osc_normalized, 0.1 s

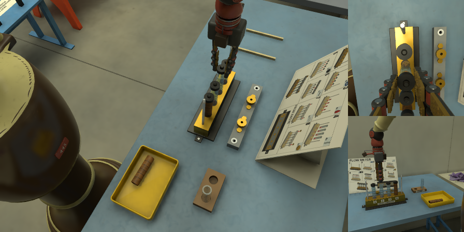R 589 378 1008, 0 0 -100, 99 -17 0, 29. Camera 648 -201 1668, -20 48 -86, 96 28 -7

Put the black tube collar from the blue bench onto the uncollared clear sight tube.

[0.000, 0.001, -0.023, 0.000, 0.000, 0.000, 0.67]
